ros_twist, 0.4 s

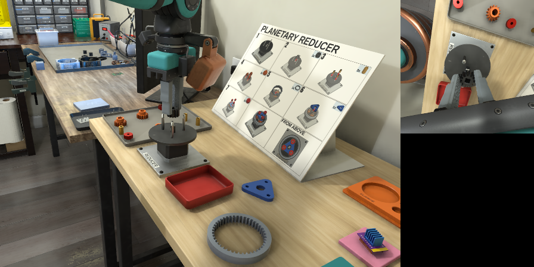R 489 264 128, 0 0 -100, 81 59 0, 26. Camera 255 -378 394, 39 81 -43, 91 -41 5

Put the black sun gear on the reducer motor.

twist: {linear: {x: 0.000, y: 0.000, z: -0.031}, angular: {x: 0.00, y: 0.00, z: 0.00}}
gripper: {position: 0.000}
